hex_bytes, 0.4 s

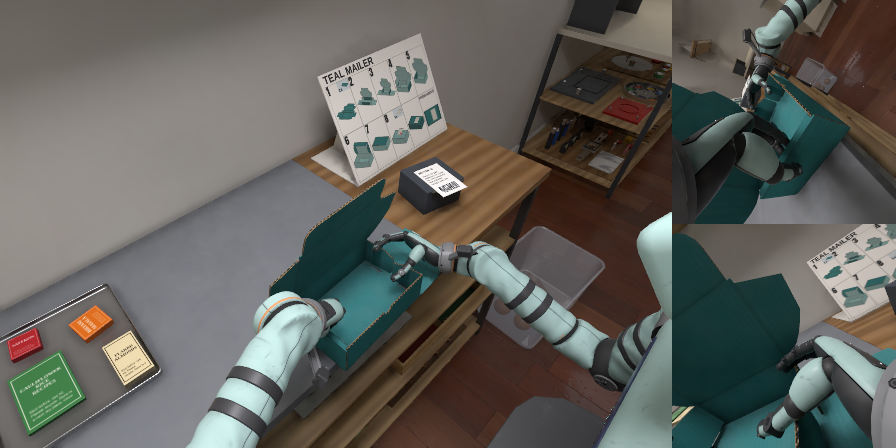R 96 653 597, -92 17 -36, -37 -9 92, 60, tips 4 -10 102, 17 60 105, 7 66 106. L -27 658 427, -21 95 23, -67 3 -74, 22, tips 12 -22 105, 18 -57 106, 3 -56 105. Base. Camera 1575, 0 68 73, 100 0 0

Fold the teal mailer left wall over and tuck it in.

80080080080080080041D8008008008008008008008008007F58046CD70E9D183BBCB800800800800800800800800800800800800
